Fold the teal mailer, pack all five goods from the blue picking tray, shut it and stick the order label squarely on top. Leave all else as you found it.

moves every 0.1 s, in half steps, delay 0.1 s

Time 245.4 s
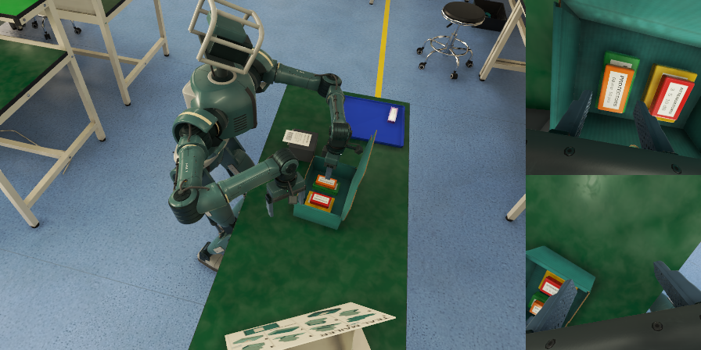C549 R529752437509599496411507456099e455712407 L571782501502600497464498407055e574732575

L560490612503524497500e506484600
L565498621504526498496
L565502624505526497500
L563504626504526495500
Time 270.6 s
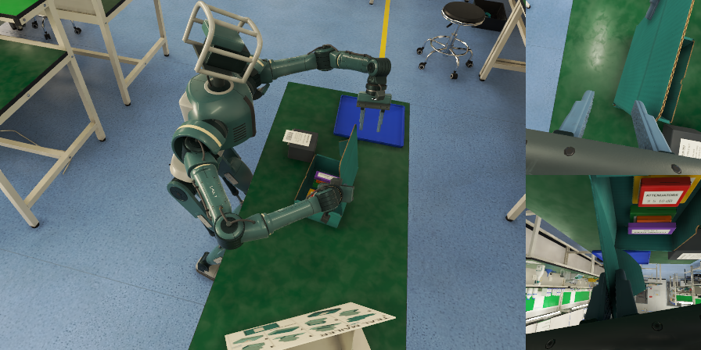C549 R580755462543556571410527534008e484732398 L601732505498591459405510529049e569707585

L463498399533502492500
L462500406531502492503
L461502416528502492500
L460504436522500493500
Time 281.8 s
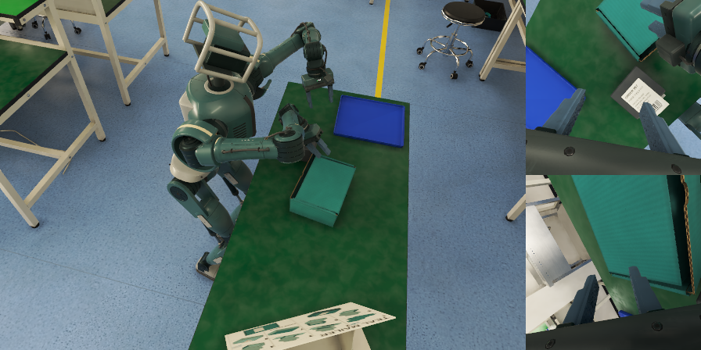C549 R567762509568565467444576533040e526700454 L563734552525596485405520475071e551704624

R491508516491506498500 L521444568497480492500
R499502502 L513464537498488496500
L507486514
R500500500500498500500
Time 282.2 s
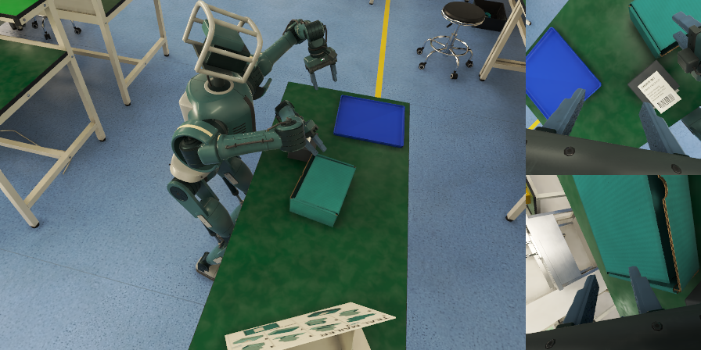C549 R565763513568561458447579530040e528702467 L566724565531594485410524463071e542706634

hold
hold
hold
hold
R500500503
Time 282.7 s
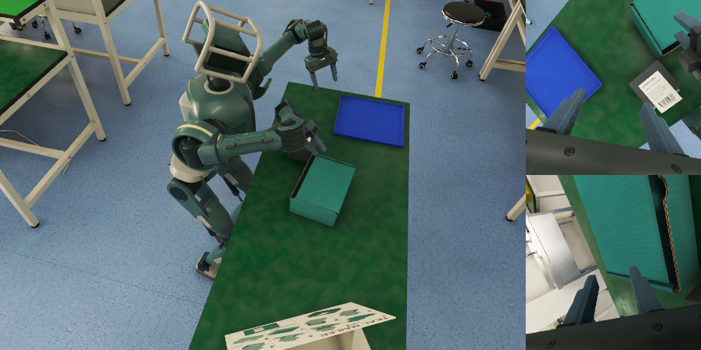C549 R565764513568561459447580530040e528702467 L566724565531594485410524463071e542706634

hold
hold
hold
B498501501
B490502509
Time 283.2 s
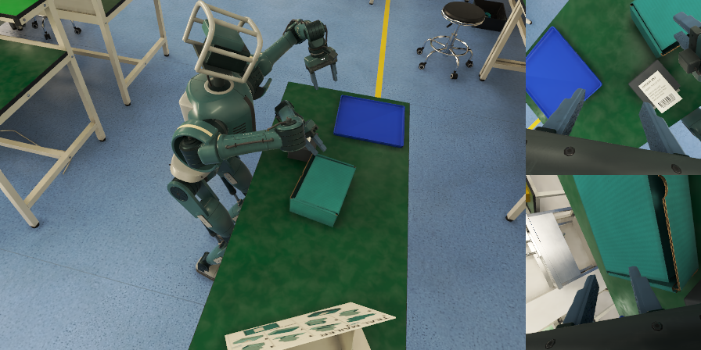C549 R565763514568561459447580530040e528702467 L566724565531594485410524463071e542706634

B476503521
B462504533
B451506542
B445506548
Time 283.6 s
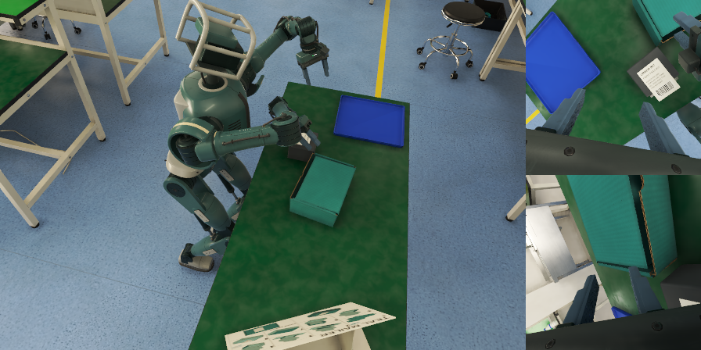C549 R558764524570561463445579527040e523702476 L556724575532594487412524458071e528706643

B443506549
B445506547
B451505542
L500500500 B462504534
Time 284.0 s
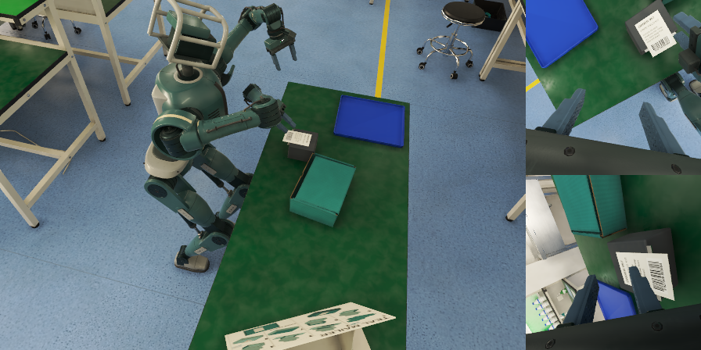C549 R534763549575561474442580518040e507702496 L525724599533594492420524446071e487706662

B475503523
B490501510
R504502498
hold
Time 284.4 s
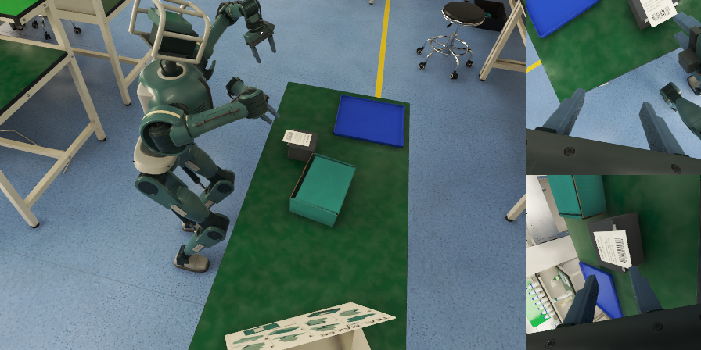C549 R521763560577560479441580514040e498702505 L508724609534594494424524440071e466706669

hold
hold
hold
hold
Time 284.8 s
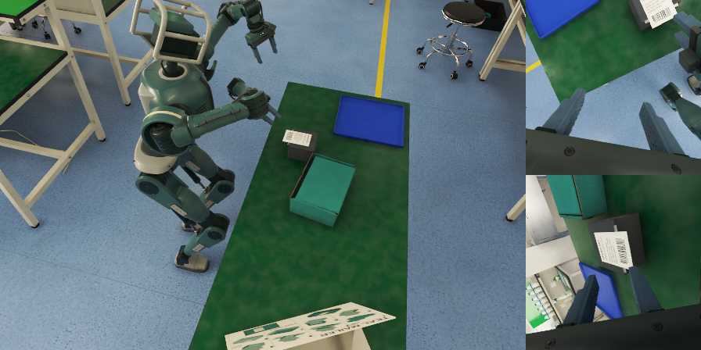C549 R522763559577561479441580514040e499702504 L509724608534594494424524440071e467706668

R510526498
R521554494
R526564491
R528558489500500500503
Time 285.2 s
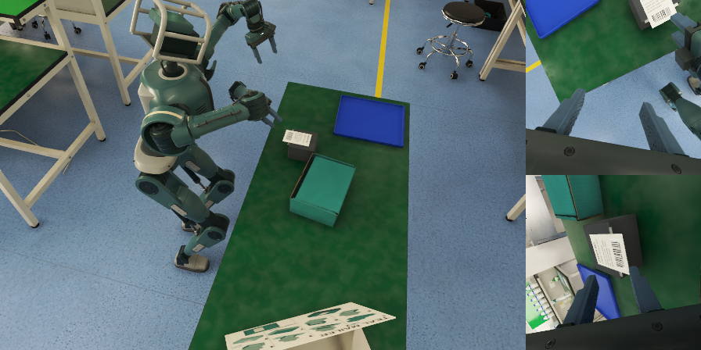C549 R524769559577561479441579514040e500705505 L509724608534594494424524440071e467706668

R528546492
R529536494500500500493
R531522492
R529512491500500500460
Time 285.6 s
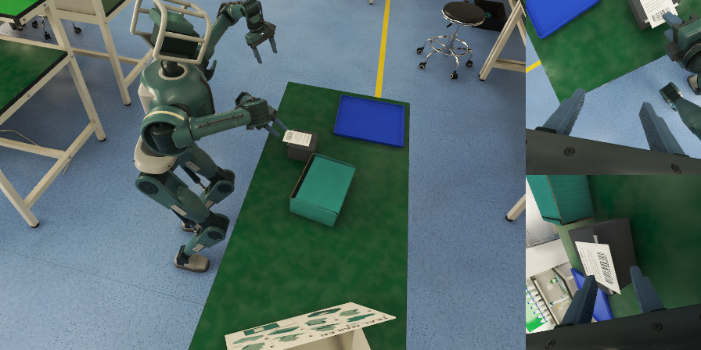C549 R531780557577561479441580514043e501711505 L509724608534594494424524440071e467706668

R521502494500500500464
R507496498
R502492501
R506488500
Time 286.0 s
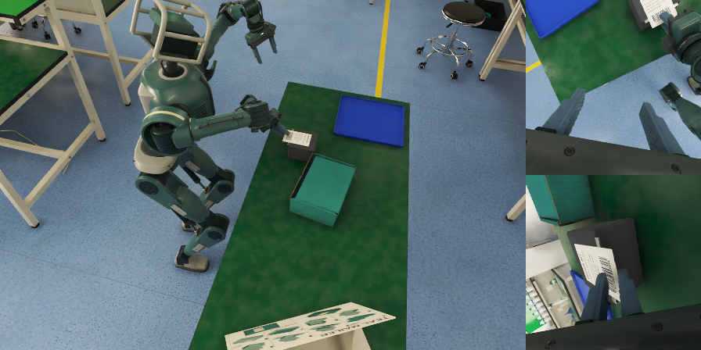C549 R535781556577561479441579514009e501712503 L509724608534594494424524440071e467706668

R506492500
R503496500
R496484502
R489470504
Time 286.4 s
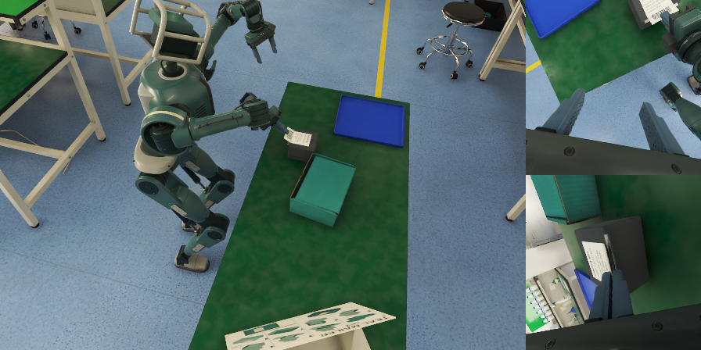C549 R535778555578559478442581514001e501710503 L509724608534594494424524440071e467706668

R484454507
R488448505
R489440504
R489432504
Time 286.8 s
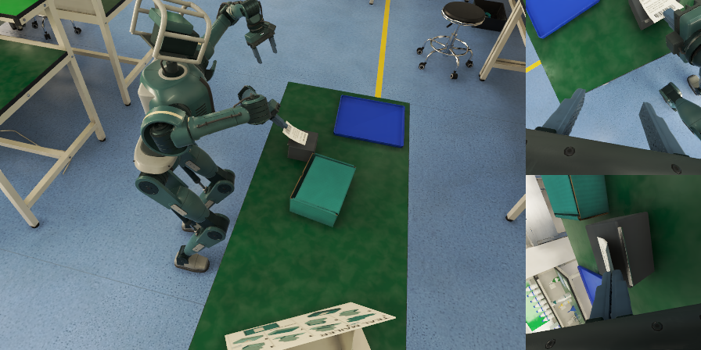C549 R533769556577560479441580514000e500704501 L509724608534594494424524440071e467706668

R489432501
R495440493
R513468466500502500500
R529496438500504500500
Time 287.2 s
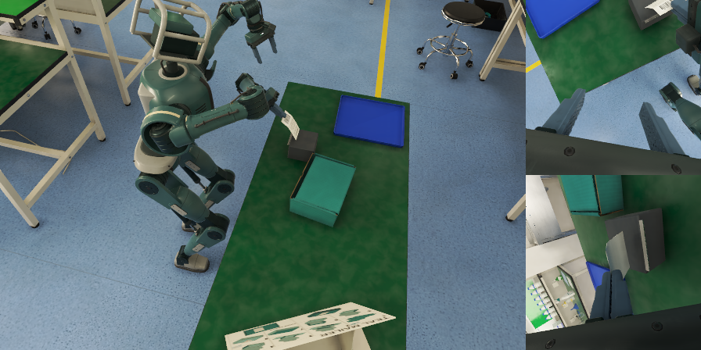C549 R531755556577561479441580514000e499696498 L509724608534594494424524440071e467706668

R543506419500506500500
R550506411500508500500
R551504410500508500500
R553504411500506500500
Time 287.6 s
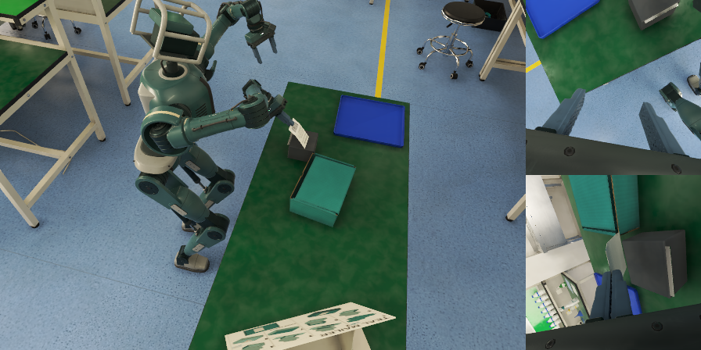C549 R539755540576561476442580516000e499695483 L509724608534594494424524440071e467706668

R552504412500506500500
R550506414500506500500
R546506413500506500500
R542504412500506500500e480498438
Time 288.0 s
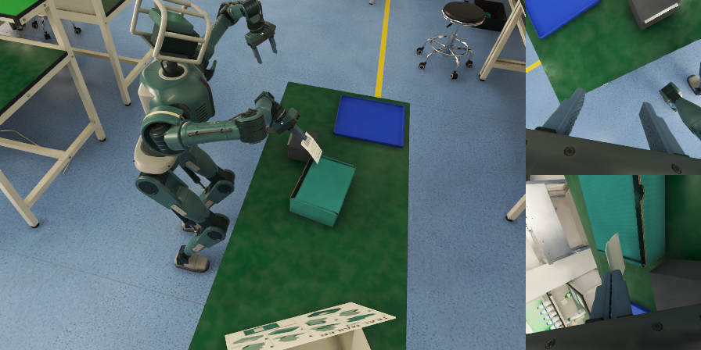C549 R551756521574561472442579519000e497696467 L509724608534594494424524440071e467706668

R542500412500506500500
R544500412500506500500
R545502417500506500500
R539504433500506500500
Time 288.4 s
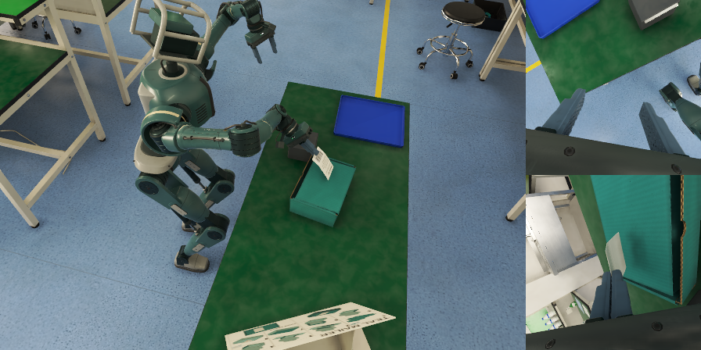C549 R561756501573561469443579522000e493697454 L509724608534594494424524440071e467706668

R524502460
hold
R500500500
hold
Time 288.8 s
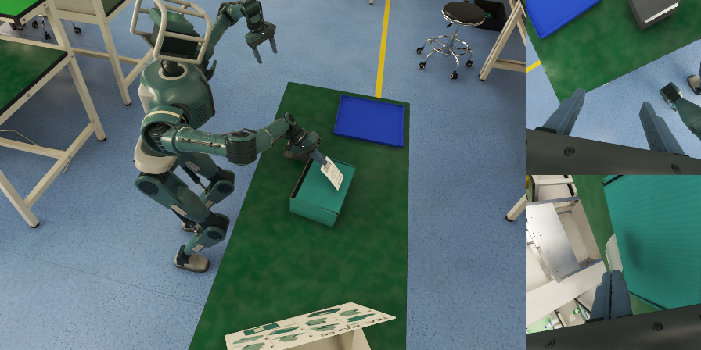C549 R566757491572561467444579523000e491698449 L509724608534594494424524440071e467706668

R499504502
R502516501
R502528501
R497534503
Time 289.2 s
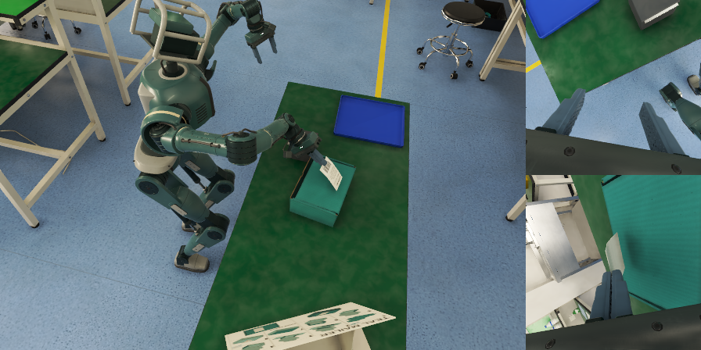C549 R566758492572561467444579523000e491699449 L509724608534594494424524440071e467706668

R492534506
R488532508498498499500e508510509
R486530507
R486532507
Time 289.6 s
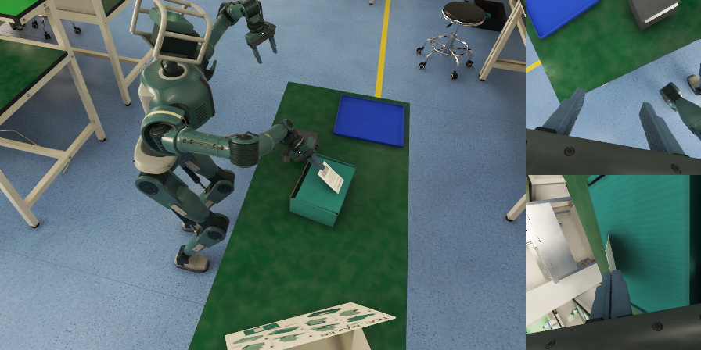C549 R565765493573560467444580523000e493702450 L509724608534594495424524440071e467706668

R485536508
R491538508
R493536505502500501514
R497522500500500500513
